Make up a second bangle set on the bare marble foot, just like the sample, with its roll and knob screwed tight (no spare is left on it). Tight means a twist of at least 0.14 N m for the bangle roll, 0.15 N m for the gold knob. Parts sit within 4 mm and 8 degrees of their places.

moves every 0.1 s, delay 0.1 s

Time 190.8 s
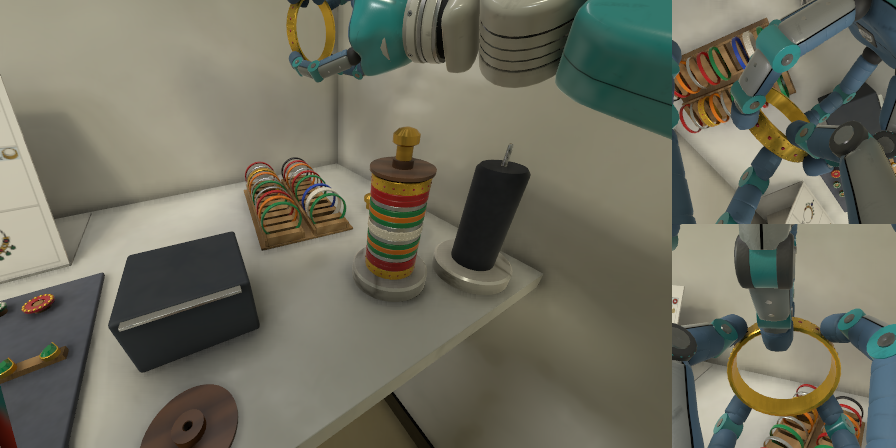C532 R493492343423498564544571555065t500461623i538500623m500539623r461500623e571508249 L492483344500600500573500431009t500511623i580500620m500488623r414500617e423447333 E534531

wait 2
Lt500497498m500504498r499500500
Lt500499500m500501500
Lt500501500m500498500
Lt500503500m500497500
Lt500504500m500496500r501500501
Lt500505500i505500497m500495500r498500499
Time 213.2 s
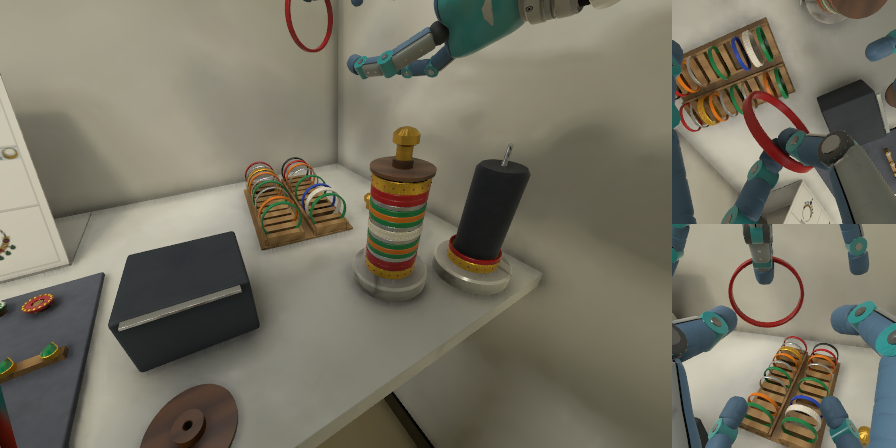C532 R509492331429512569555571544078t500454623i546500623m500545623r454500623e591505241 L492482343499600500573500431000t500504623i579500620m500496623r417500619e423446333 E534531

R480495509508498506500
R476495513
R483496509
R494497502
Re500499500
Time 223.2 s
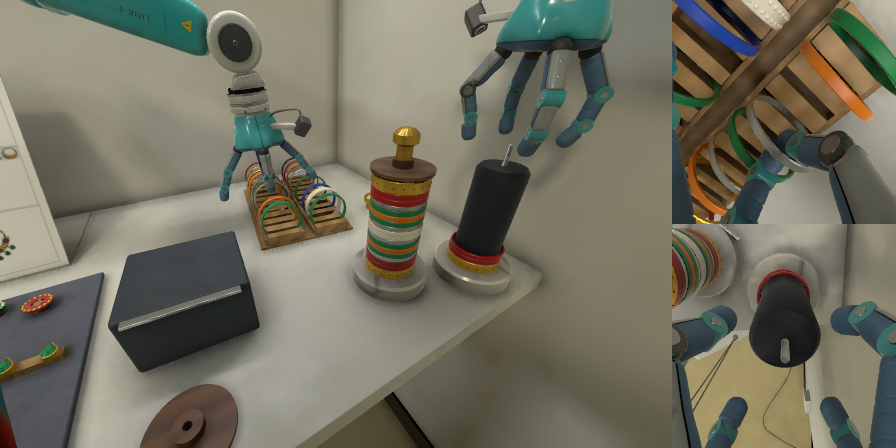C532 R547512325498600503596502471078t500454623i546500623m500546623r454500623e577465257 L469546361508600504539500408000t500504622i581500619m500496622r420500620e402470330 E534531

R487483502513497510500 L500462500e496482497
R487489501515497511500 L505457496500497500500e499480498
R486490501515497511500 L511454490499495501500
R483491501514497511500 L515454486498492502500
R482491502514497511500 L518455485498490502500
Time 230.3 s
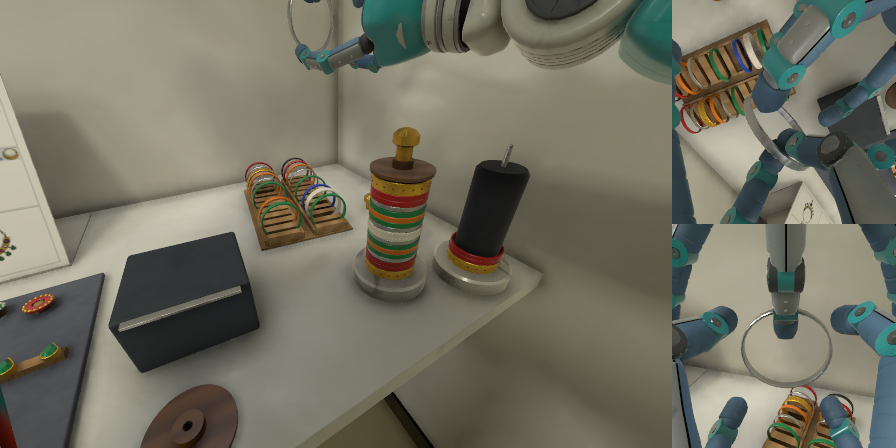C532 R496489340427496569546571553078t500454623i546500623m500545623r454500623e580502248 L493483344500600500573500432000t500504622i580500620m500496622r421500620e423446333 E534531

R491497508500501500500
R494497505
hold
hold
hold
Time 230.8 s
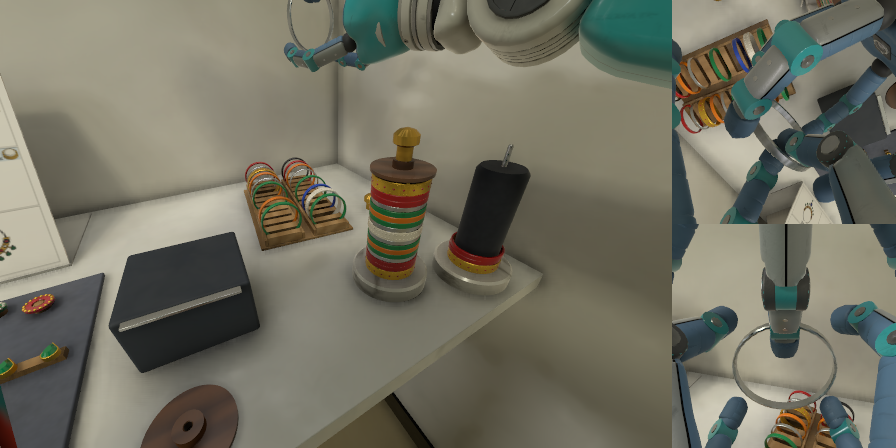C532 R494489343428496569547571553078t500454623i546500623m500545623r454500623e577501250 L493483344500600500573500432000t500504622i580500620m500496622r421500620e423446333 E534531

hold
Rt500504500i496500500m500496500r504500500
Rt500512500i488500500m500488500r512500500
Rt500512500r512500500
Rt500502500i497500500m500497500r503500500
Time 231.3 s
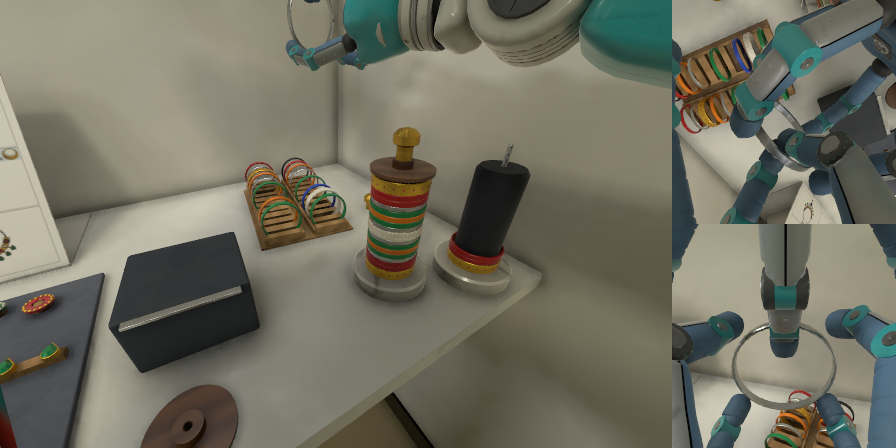C532 R494489343428496569547571553061t500463623i538500624m500538624r462500623e577501250 L493483344500600500573500432000t500504622i580500620m500496622r421500620e423446333 E534531

Rt500504499i494500498m500492498r507500498
hold
Rt500506499i493500499r508500499
Rr507500499
hold
Ri494500499
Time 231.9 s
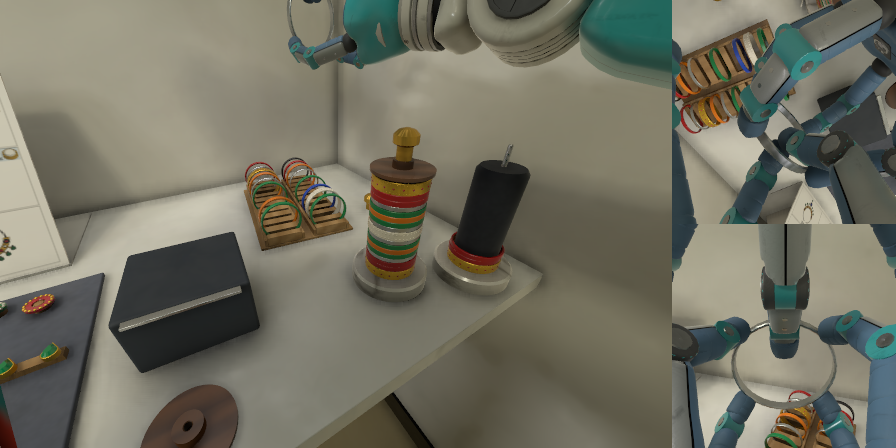C532 R494489343428496569547571553060t500463623i537500623m500537623r463500623e577501250 L493483344500600500573500432000t500505623i580500620m500495622r421500620e423446333 E534531

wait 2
Lt500498498i504500498m500503498r496500497
Lt500504500i511500493m500496500r490500493
Lt500508500i513500491m500492501r489500493
Lt500508500i512500491m500492501r489500492
Li508500494r493500495
Lr494500495
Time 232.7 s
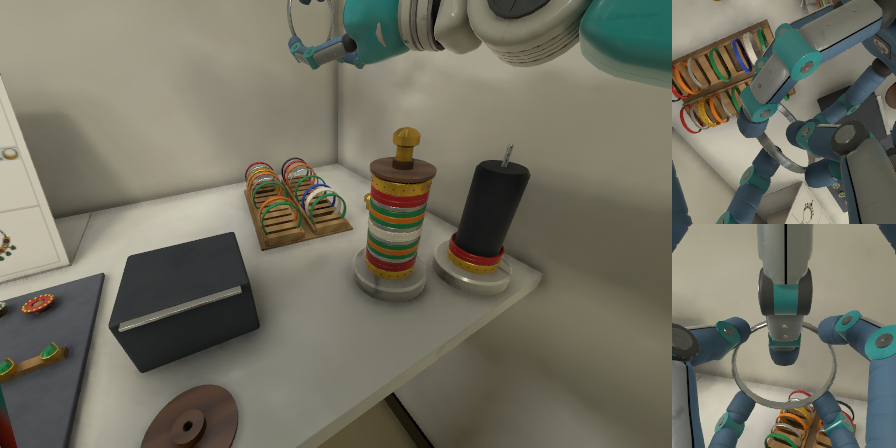C532 R494489343428496569547571553060t500463623i537500623m500537623r463500623e577501250 L493483344500600500573500432012t500513623i594500610m500488623r408500612e423446333 E534531

Li502500498r496500497
L499496499
L499485499
R502499497 L499474499
R512501489 L499480499
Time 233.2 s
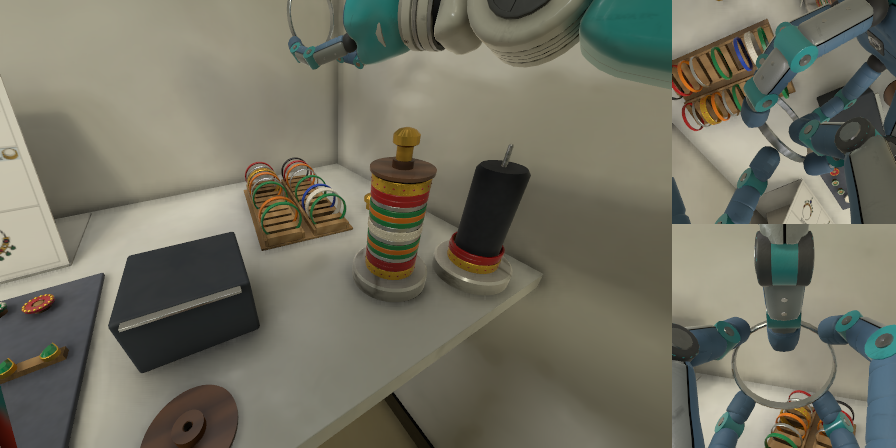C532 R494489342428496569547571553060t500463623i537500623m500537623r463500623e578501250 L492477344500600500573500432014t500514623i596500608m500487623r404500608e424444333 E534531

R523503481 L499493499
R527505478497501498500 L501505500500501500500
R527505480494502495500e521514481 L501512501500503501500
R522504485490502492500e519501489 L500515502500504501500
R517503490487502490500 L501517503499504501500
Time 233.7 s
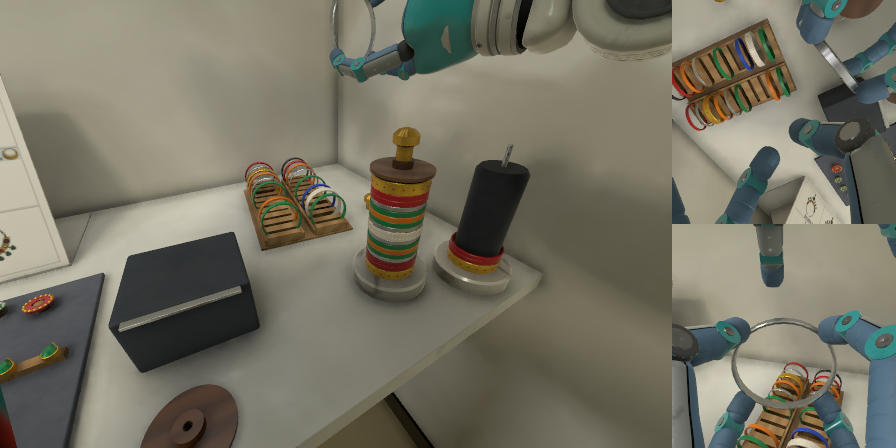C532 R508493333430507571553572545060t500464623i537500623m500537623r463500623e588509241 L493481345499600500570500429014t500514623i596500608m500487623r404500609e424446333 E534531

R515503494485502489500 L501520503499504501500
R517503496485503489500 L502521503500505501500
R517503496485503489500 L502522502500506501500
R517503496485503489500 L502522502499506501500
R517503497485503489500 L501523503499505501500
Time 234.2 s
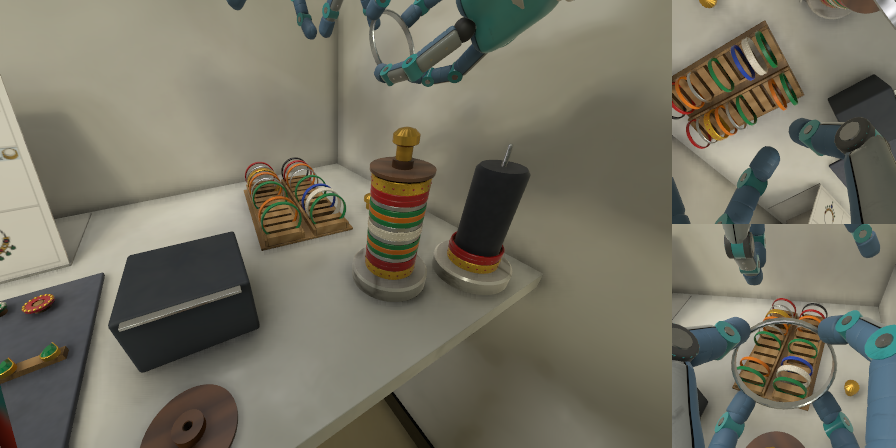C532 R517496331439541568570569522060t500464623i537500623m500537623r463500623e594498243 L494493346497600498563501422014t500514623i596500608m500487623r404500609e425452335 E534531

R516504498485502489500 L501524503499505500500
R516504497485502489500 L502523503500506500500
R516504496486503489500 L501523503500506501500
R515504496486503489500 L500523503499505501500
R514503496485503489500e496473509 L500523502499505501500
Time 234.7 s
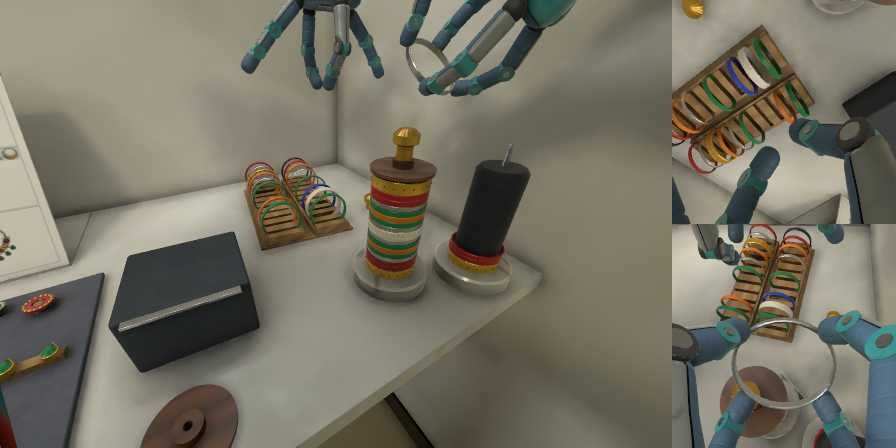C532 R527500329454570555583555500060t500464623i537500623m500537623r463500623e595485246 L495507349495600497554500416014t500514623i596500608m500487623r404500609e426458336 E534531

R514503497485503489500 L499523502500506501500e501507501
R516504498485503489500 L499523502500506501500
R517504497485502489500 L500523502499506501500
R516504497485502489500 L501524503499506501500
R515504497485503489500 L502524502499506501500
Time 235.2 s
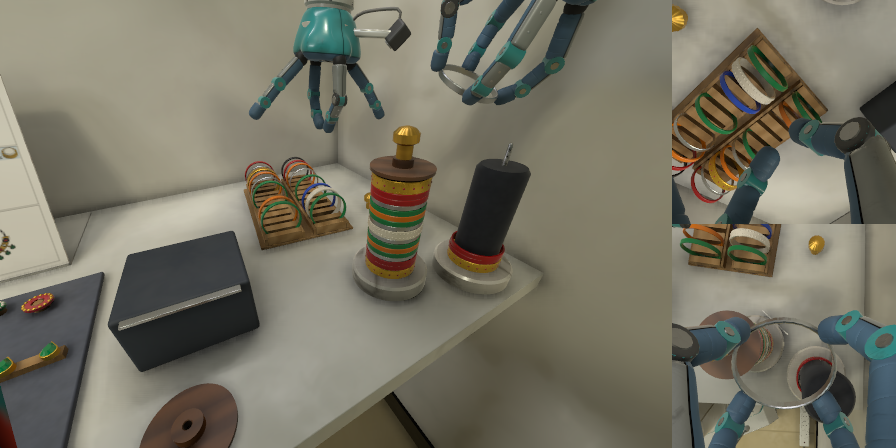C532 R537504327473590533592534483060t500464623i537500623m500537623r463500623e590473251 L495521350492600496545500410014t500514623i596500608m500487623r404500609e428463337 E534531

R514504496486503489500 L502523501500506501500
R515506496486503489500 L501523502500504501500
R514507497485503489500 L500522502
R512506498485503489500 L501520501
R510506498487502490500 L500518500
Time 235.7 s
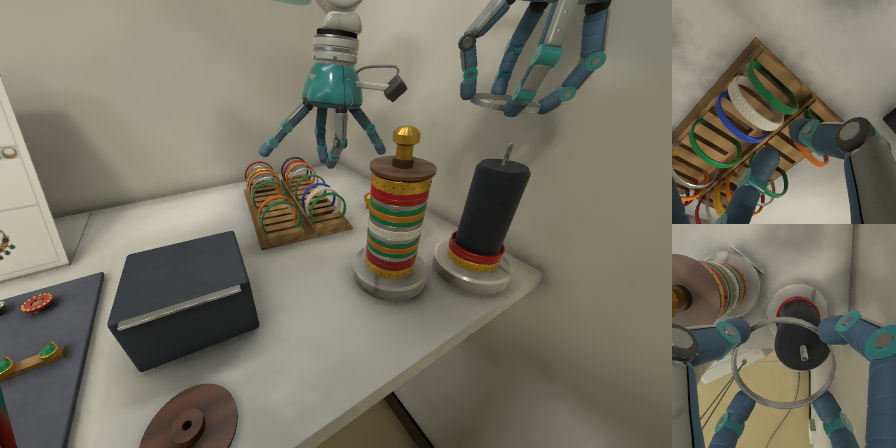C532 R544507326492599510595511472060t500464623i537500623m500537623r463500623e581467255 L496533351491599496539500408014t500514623i596500608m500487623r404500609e430469338 E534531

R509512498492501493500 L500516499
R509517497t500505499i493500499m500492499r508500499 L500514499
R506512498t500504499i494500499m500494499r505500499 L500507500
Rt500499501i501500501m500502501r498500501
Ri503500501
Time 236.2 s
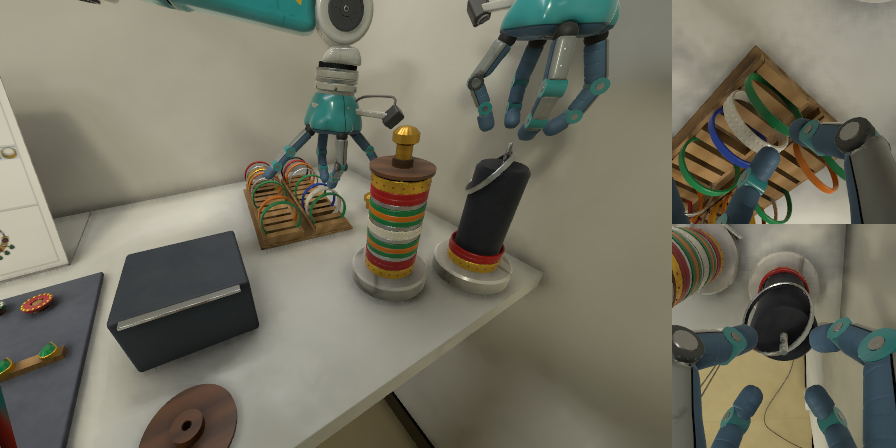C532 R549514325500600500595500470046t500470622i529500622m500529622r470500622e575468257 L496540352491599496539500408014t500514623i596500608m500487623r404500609e431473338 E534531

hold
R500499499500499500500t500495500i506500500m500506500r495500500
R499500500500492500500t500487500i513500500m500513500r487500500
R498501500500485500500t500483500i517500500m500517500r483500500
R498501499500482500500
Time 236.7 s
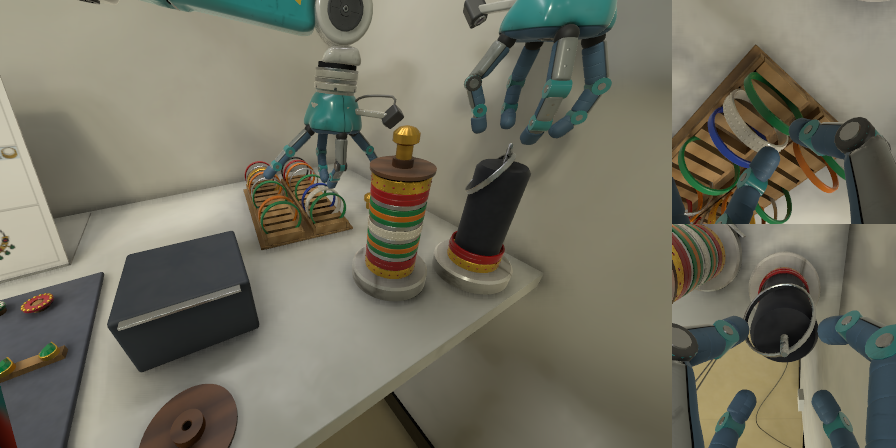C532 R549514325500600500598500481072t500456623i542500623m500542623r458500623e575468258 L496540352491599496539500408014t500514623i596500608m500487623r404500609e431473338 E534531

R499501499500481500500m500508500
R499501500500481500500
R499501500500481500500
R499501500500481500500
R499502500500483500500e498498501
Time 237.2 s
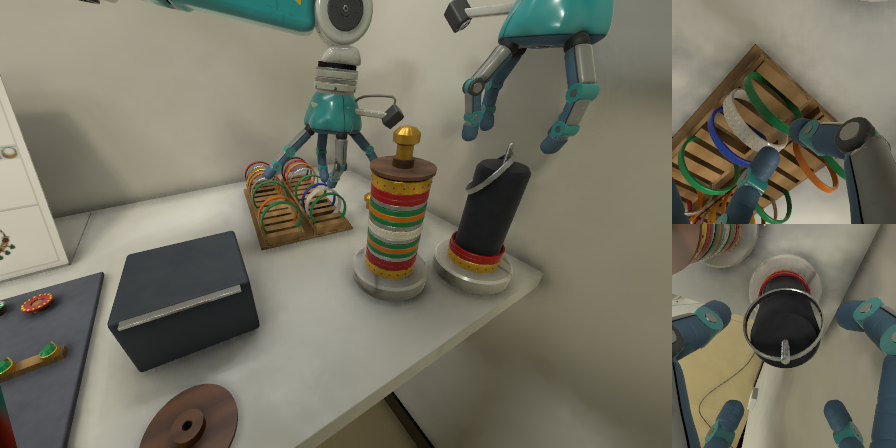C532 R548516325500600500598500518086t500450623i550500623m500550623r450500623e574469258 L496540352491599496539500408014t500514623i596500608m500487623r404500609e431473338 E534531

R499510500500489500500
R499517500
R499522500
R499523500
R499523500
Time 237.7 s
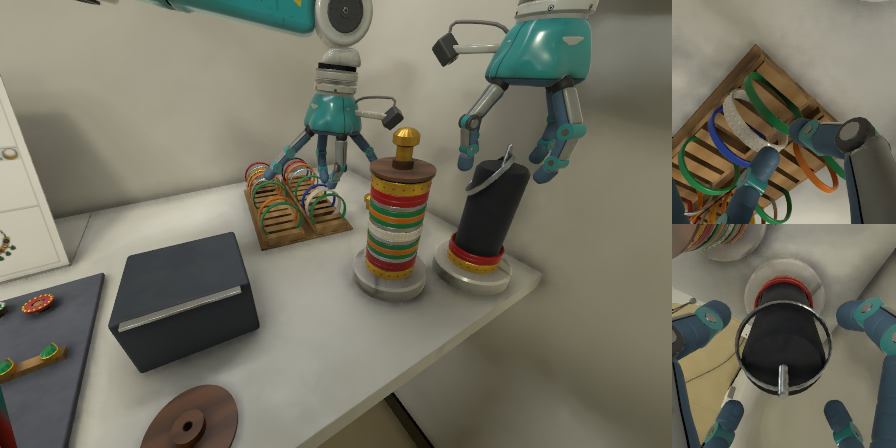C532 R548526326500600499596500527087t500450623i550500623m500550623r450500623e573474258 L496541352491599496539500408014t500514623i596500608m500487623r404500609e431473338 E534531

R499522500
R499519499
R500515498
R500507498
hold
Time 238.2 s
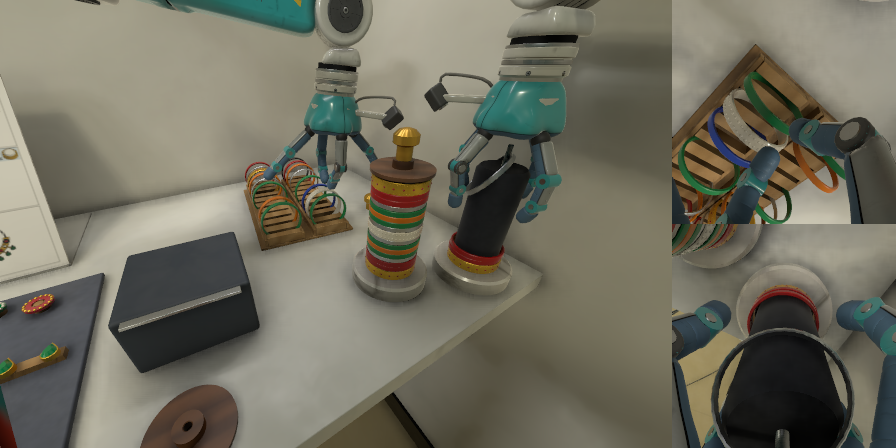C532 R548536325500600499596500527087t500450623i550500623m500550623r450500623e572479257 L496541352491599496539500408014t500514623i596500608m500487623r404500609e431473338 E534531

hold
Rt500505500i496500500m500495500r505500500
R501498499t500513500i488500500m500488500r512500500
Ri488500500m500488500r512500500
Rt500501500i497500500m500497500r503500500
Rt500504499i492500499m500492499r508500499
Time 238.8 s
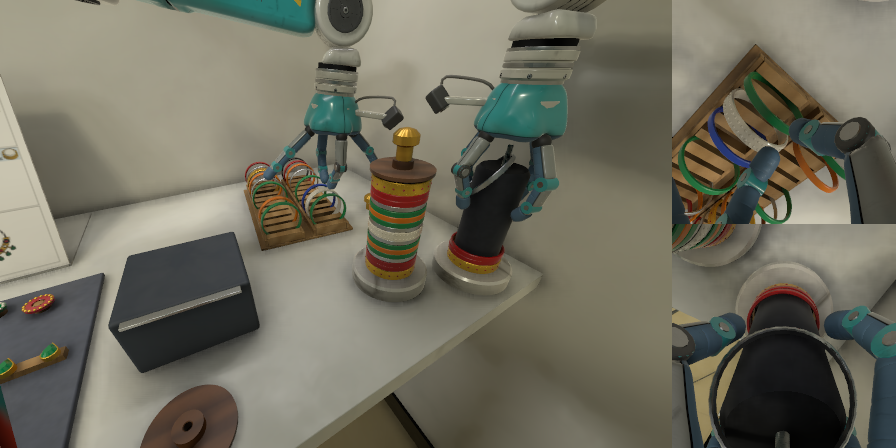C532 R548536325500600499596500527066t500461623i540500623m500540623r460500623e573479257 L496541352491599496539500408014t500514623i596500608m500487623r404500609e431473338 E534531

Rt500501500i498500500m500498500r502500500
R500495499t500506499i493500499m500493499r507500499
R499491499t500502500i500500501m500500501r500500501
R499490499t500503500i495500500m500495500r505500500
R499490499t500500501i501500501m500501501r499500501
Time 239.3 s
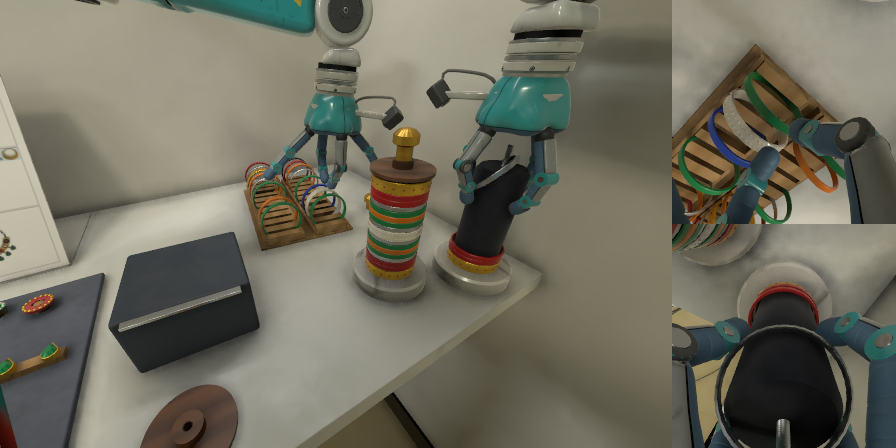C532 R548533325500600499596500527058t500464623i535500623m500536623r464500623e573478257 L496541352491599496539500408014t500514623i596500608m500487623r404500609e431473338 E534531

R499491499i501500500m500501500r499500500
R499490499t500499500i502500500m500502500
R500490498
R500490498
R500490499
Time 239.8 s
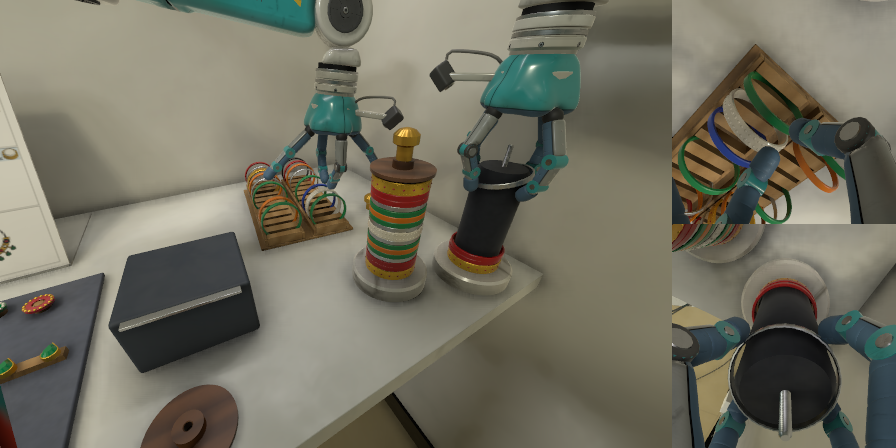C532 R548529325500600499596500527060t500463623i537500623m500537623r463500623e574476257 L496541352491599496539500408014t500514623i596500608m500487623r404500609e431473338 E534531

R500491500
R500494500
R500497499
hold
hold
hold
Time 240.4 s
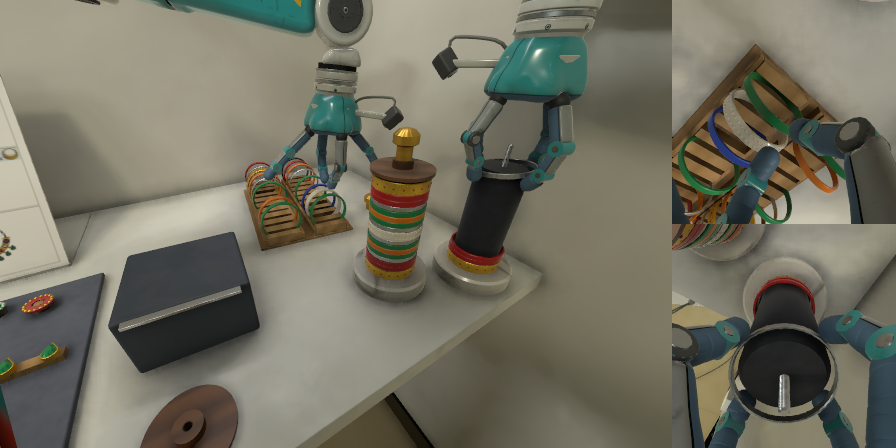C532 R548527325500600499596500527060t500463623i537500623m500537623r463500623e574475257 L496541352491599496539500408014t500514623i596500608m500487623r404500609e431473338 E534531

hold
R500499499
hold
R500499499
hold
hold
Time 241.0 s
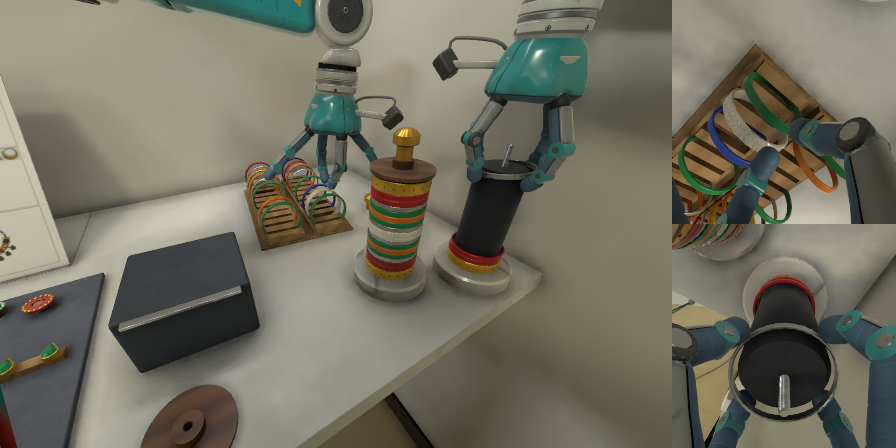C532 R549527325500600499596500527060t500463623i537500623m500537623r463500623e574475257 L496541352491599496539500408014t500514623i596500608m500487623r404500609e431473338 E534531

R499503499501508500500
R499506499501516500500
R499508500500519500500e498502501
R499508500500519500500
R499508499500519499500
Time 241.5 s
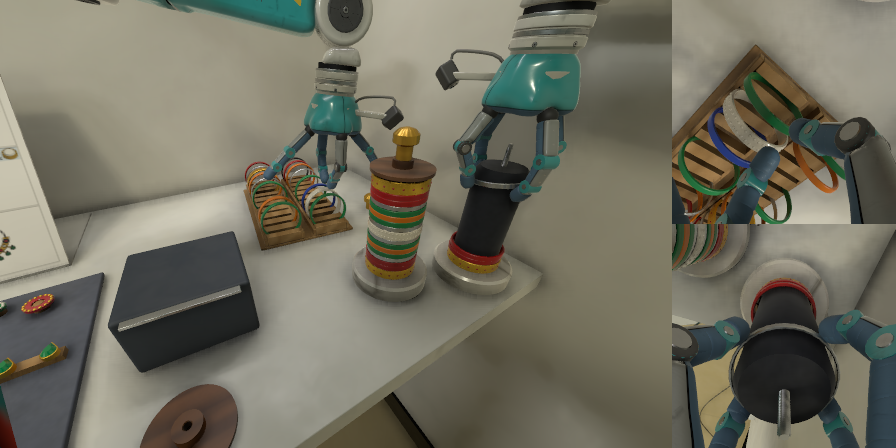C532 R548531325500600500600500501061t500463623i537500623m500537623r463500623e574476257 L496541352491599496539500408014t500514623i596500608m500487623r404500609e431473338 E534531

R499508499500519500500
R499508499500519500500
R499508499500517500500
R499505499500511500500
hold
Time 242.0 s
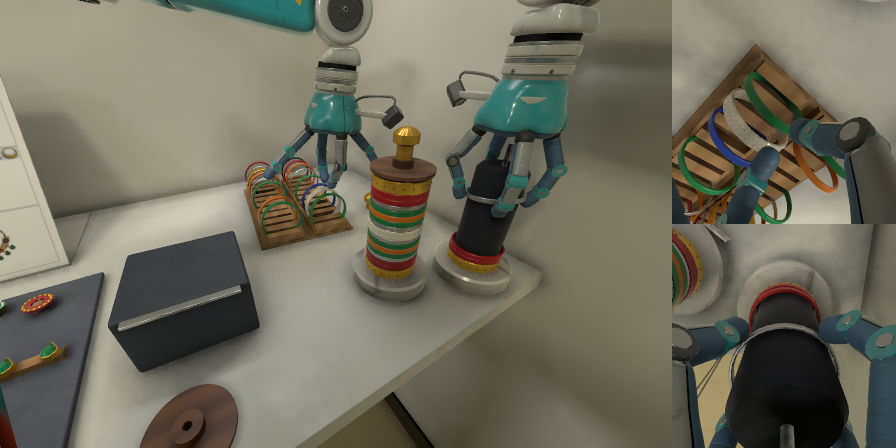C532 R548535325500600500596500471061t500463623i537500623m500537623r463500623e574479257 L496540352491599496539500408014t500514623i596500608m500487623r404500609e431473338 E534531

hold
R500498499 L500507500
L501515501500499500500
L500516500
L500512499
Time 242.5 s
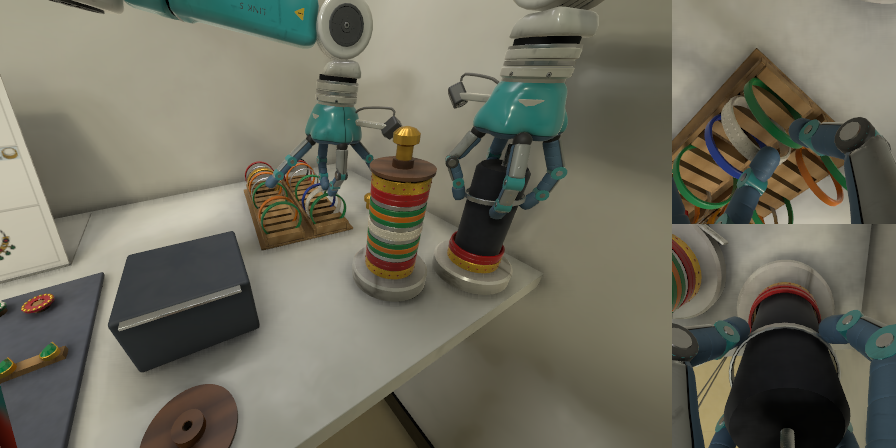C532 R548535325500600500595500469061t500463623i537500623m500537623r463500623e574480257 L496545352491599496540500408014t500514623i596500608m500487623r404500609e432475338 E534531

L499507499
hold
hold
Lm500498501
Rt500496500i504500500m500504500r496500500 Lt500497500m500502501
Rt500491500i510500500m500509500r491500500 Lt500496501m500503501
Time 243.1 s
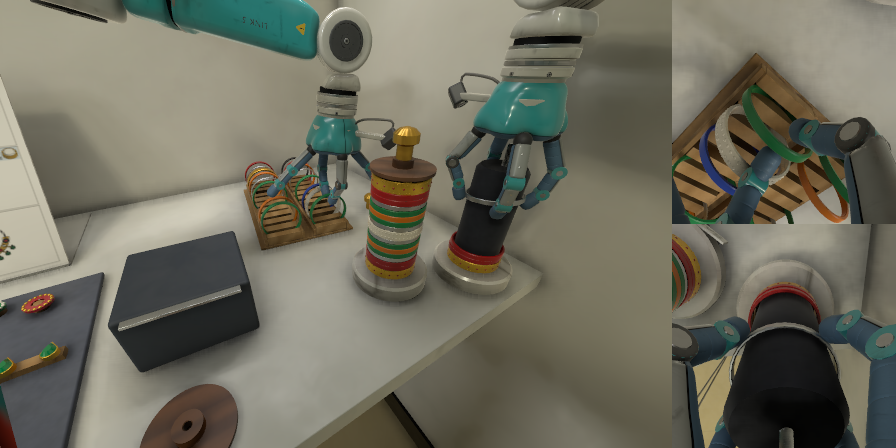C532 R548535325500600500595500469062t500462623i538500623m500538623r463500623e574480257 L496548352491599496540500408012t500513623i596500608m500488623r404500609e432477338 E534531

Lm500504501
Ri506500500 Lt500495500m500505500
Ri502500500 Lt500494500m500506500
Lt500496500
Lt500496498i499500501m500507497r501500501
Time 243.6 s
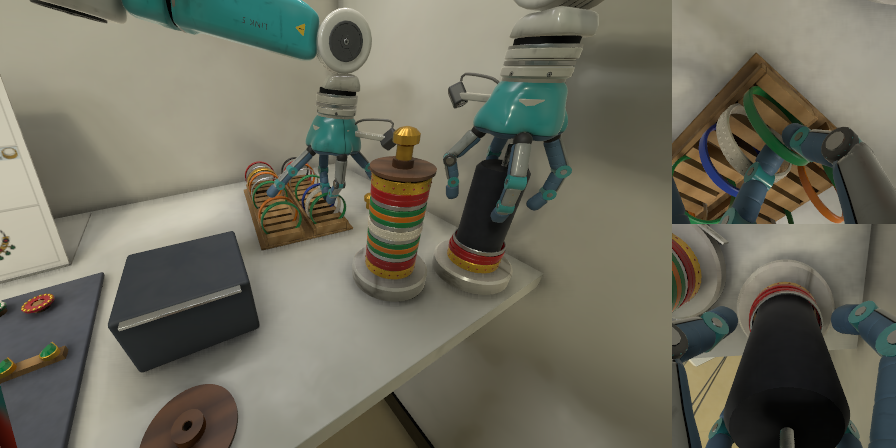C532 R548535325500600500595500470078t500454623i546500623m500546623r455500623e574480257 L496548352491599496540500408000t500507624i596500608m500493624r404500609e432477338 E534531

Lt500493496i497500502m500511494r505500504
R500496499 Li496500504
R500484499 Li495500504r505500504
R500469499 Li495500504r505500504
R500457498 Li495500504r505500504
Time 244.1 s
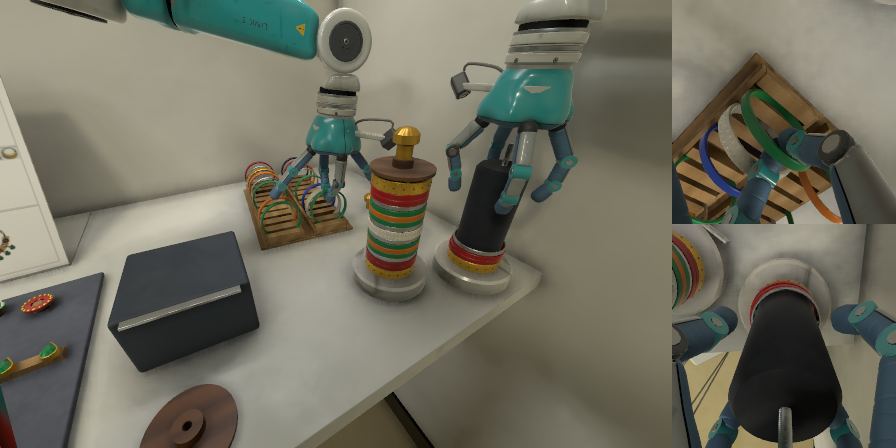C532 R549529325500600500595500469078t500454623i546500623m500546623r455500623e574476257 L496548352491599496540500408000t500505623i591500613m500497623r410500613e432477338 E534531

R499451497 L500497499i494500504r506500504
R495455500503499502500e504475499 L500489499i494500504r506500504
R489464502506498504500 L500480499i494500504
R487476501509498507500 L499469500i494500503r504500502
R486485500513498510500 L499460500i495500503
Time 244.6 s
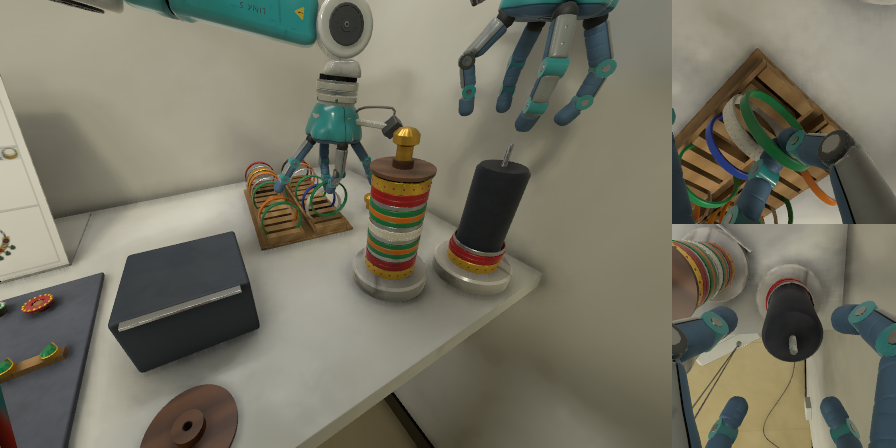C532 R545508326494599508596508472078t500454623i546500623m500546623r455500623e579466256 L496540352491600496540500408000t500505623i583500618m500497623r417500618e432473338 E534531

R487490500514497511500 L498453497500497499500r502500501
R486491500514497511500 L497451494501493499500i498500501r502500501
R483492500515497511500 L495449492502490498500r502500501
R482492500515497511500 L495448490502488498500
R483492500514497511500 L495448489501487498500
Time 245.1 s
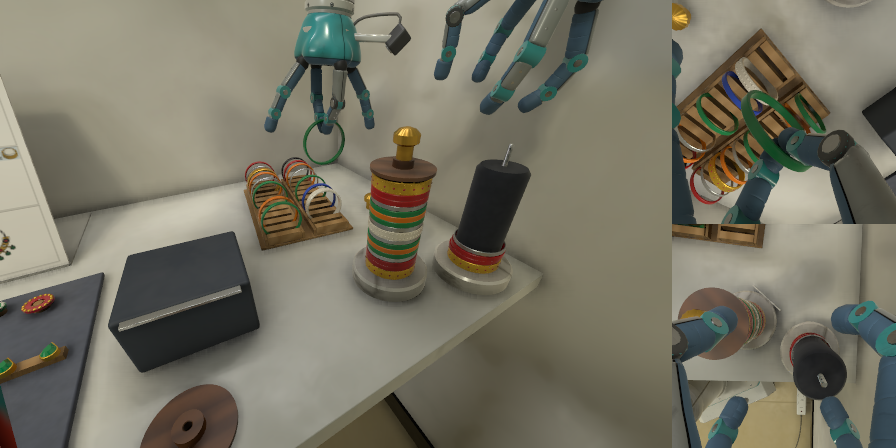C532 R537504326475591532593532482078t500454623i546500623m500546623r455500623e589472252 L495516350494600497550501414000t500505623i579500620m500497623r420500620e428463337 E534531

R483491501514497511500 L495449490501488498500
R483491501515497511500 L495450492501488498500e493475494
R483492500515497511500 L496451493501489498500
R484492501514497511500 L497456492501490498500
R484492502514497511500 L497465492501492498500
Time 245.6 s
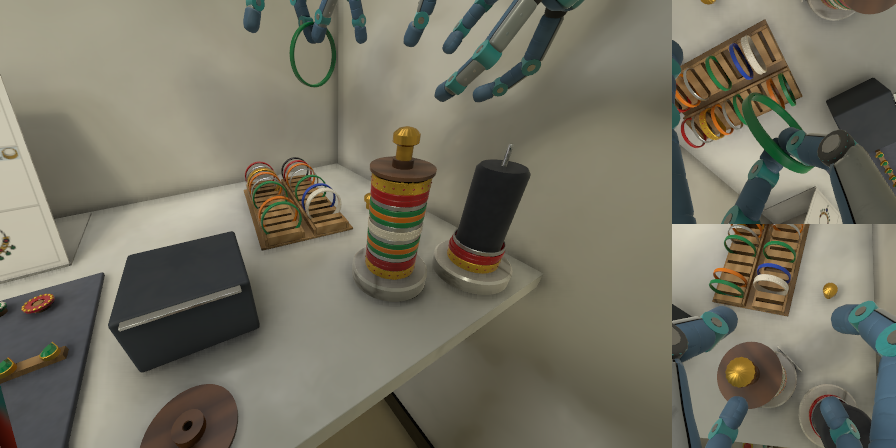C532 R526499328453570554583555501078t500454623i546500623m500546623r455500623e595484246 L493488345499600499570500428000t500505623i579500620m500497623r420500620e423449334 E534531

R483492502515497511500e503520493 L498480495501495499500
R483491502515497511500 L499492498
R484491502514497511500
R483492502514497511500
R482492501515497510500
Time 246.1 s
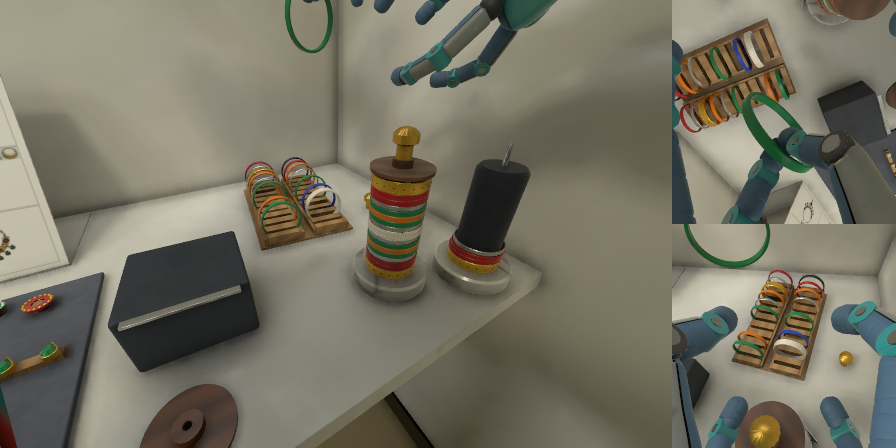C532 R517495330438542566570568522078t500454623i546500623m500546623r455500623e595496243 L492483344500600500573500432000t500505623i579500620m500497623r420500620e423446333 E534531

R483492501515497510500
R484493502515497511500
R486494503514497511500
R486495503514496511500
R485496505513497510500
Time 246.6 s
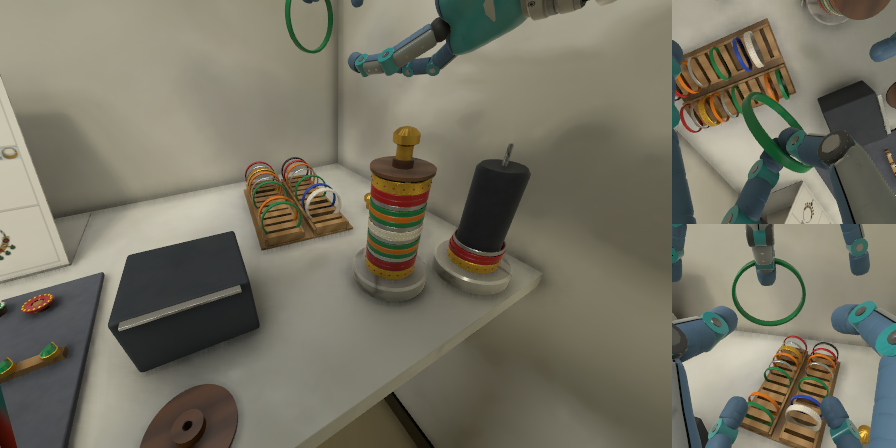C532 R508491331428509569553572546078t500454623i546500623m500546623r455500623e589508240 L492483344500600500573500432000t500505623i579500620m500497623r420500620e423446333 E534531

R480496510508499506500e485501508
R475496513
R482496509501500500500
R493497502
R500498499
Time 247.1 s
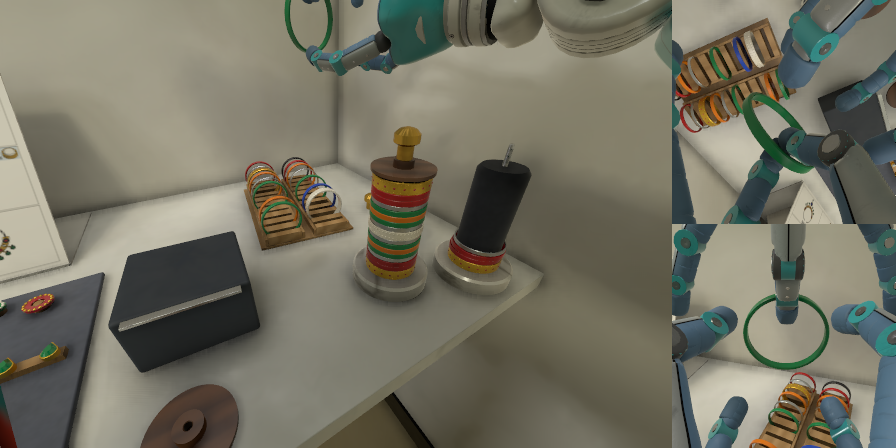C532 R500490336427500569548571552078t500454623i546500623m500546623r455500623e582508244 L492483344500600500573500432000t500505623i579500620m500497623r420500620e423446333 E534531

hold
R498499501
R492498506501500501500
R486497512502500502500
R483497515502500502500
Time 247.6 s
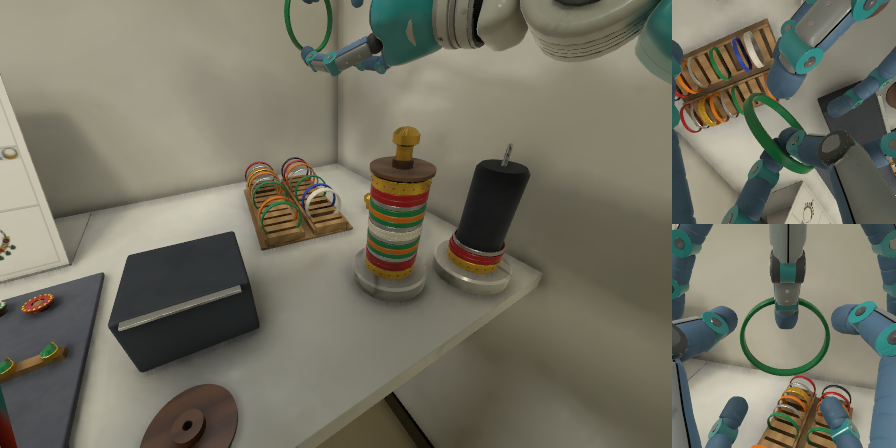C532 R498490338427498569548571552078t500454623i546500623m500546623r455500623e581507245 L492483344500600500573500432000t500505623i579500620m500497623r420500620e423447333 E534531

R485497513502500502500
R491497507502500502500
Re495501501
hold
hold
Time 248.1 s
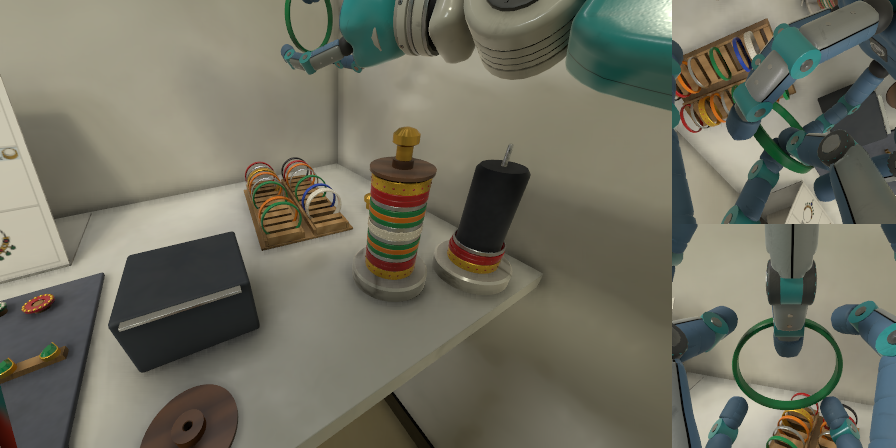C532 R493489343427494568545571554078t500454623i546500623m500546623r455500623e575503250 L492483344500600500573500432000t500505623i579500620m500497623r420500620e423447333 E534531

R500497501499500499500
R500496501
R500496500
hold
hold
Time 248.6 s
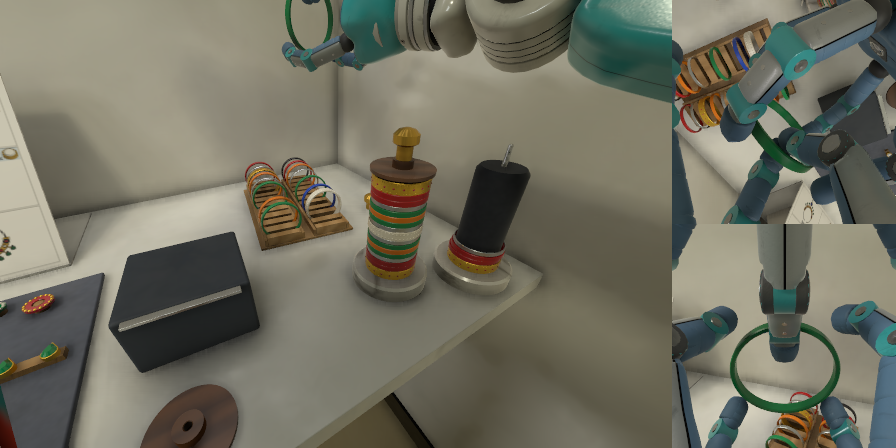C532 R493489343427496568546571554078t500454623i546500623m500546623r455500623e575503250 L492483344500600500573500432000t500505623i579500620m500497623r420500620e423447333 E534531

hold
Rt500509500i492500500m500492500r508500500
Rt500512500i488500500m500488500r512500500
Rt500511500i488500500m500488500r511500500
Rt500503499i495500499m500495499r505500499
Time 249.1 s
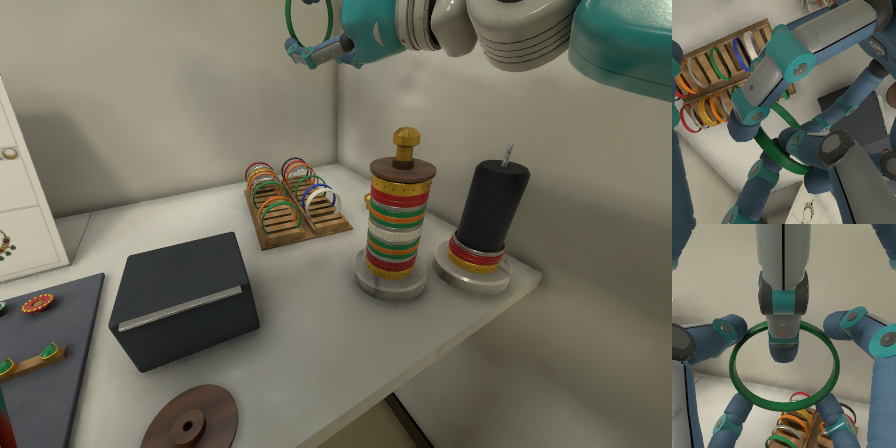C532 R493489343427496568546571554063t500463623i538500624m500539624r462500624e575503250 L492483344500600500573500432000t500505623i579500620m500496623r420500620e423447333 E534531

Rt500504498i495500498m500493498r506500498
hold
Ri495500499r506500499
Rt500504500m500494499
hold
hold
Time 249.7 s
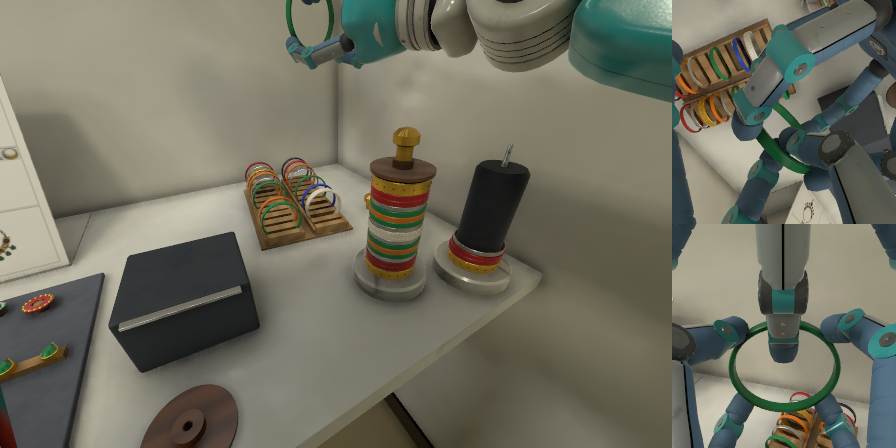C532 R493489343427496568546571554063t500462623i538500623m500539623r462500623e575503250 L492483344500600500573500432000t500505623i579500620m500496623r420500620e423447333 E534531

Lt500495497i502500499m500507495r499500499
Lt500501499i508500495m500500498r492500496
Lt500507500i514500491m500493500r486500491
Lt500508500m500491500r487500491
Li508500494m500492501r494500495
Li506500495
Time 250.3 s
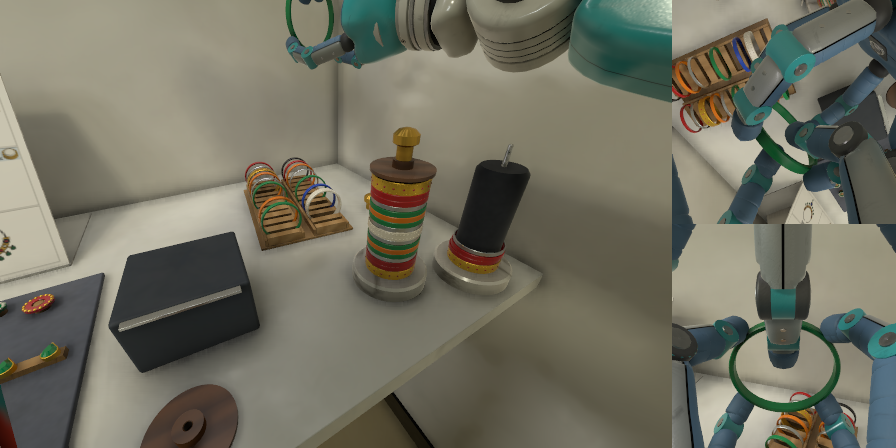C532 R493489343427496568546571554063t500463623i538500623m500539623r462500623e575503250 L492483344500600500573500432010t500513623i592500612m500489622r408500613e423447333 E534531

Lr497500497
Lr498500498
L500492499m500499500
L500480499
R506499494 L500477499r496500497
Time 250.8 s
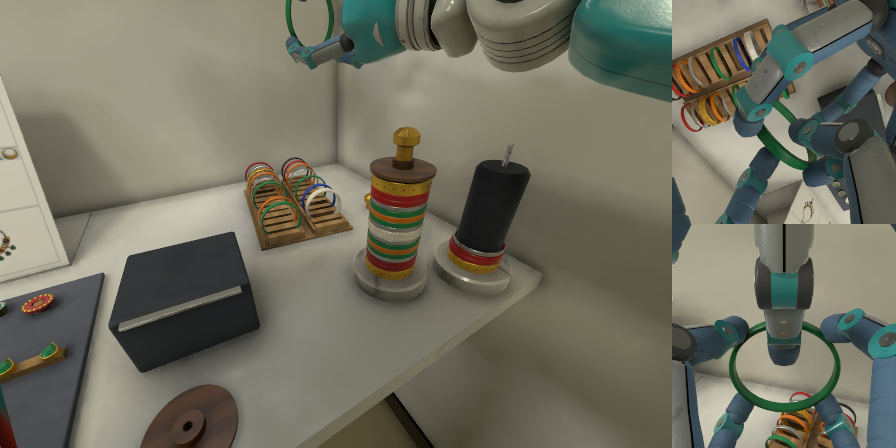C532 R493489343427496568546571554063t500463623i538500623m500539623r462500623e575503250 L492481344500600500573500432014t500513623i596500609m500486623r410500614e423446333 E534531

R518502485 L500487499
R526504479498500498500 L499500499500501500500
R527505480495500496500 L497509500500502500500r497500497
R523504484492501494500 L494514500501503499500r497500497
R519503489488502491500 L493516500501504499500r497500497
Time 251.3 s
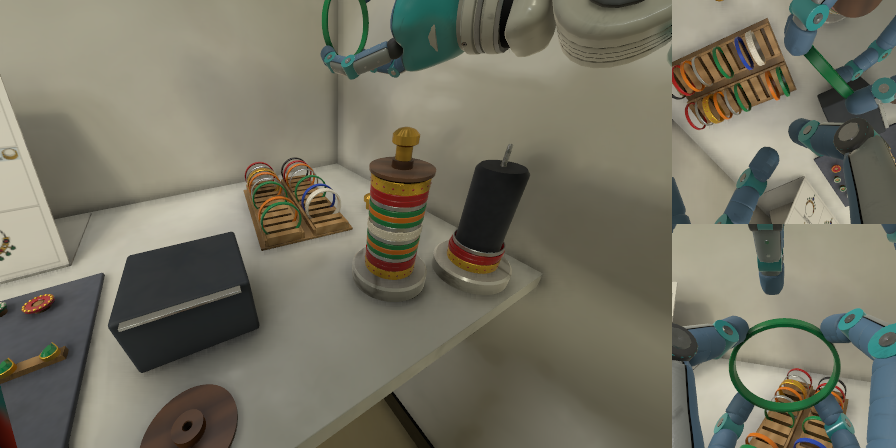C532 R505492335428504569550572548063t500463623i538500623m500539623r462500623e586508242 L491481344500600500571500430014t500513623i596500608m500486623r407500612e422446333 E534531

R517502492486503489500 L493517500501504499500
R517502494486503489500 L492518501500504499500
R517503495485503489500 L492520502500505499500
R517503495485503489500e513473505 L492522503501505499500
R517504495485503489500 L492523502501505499500
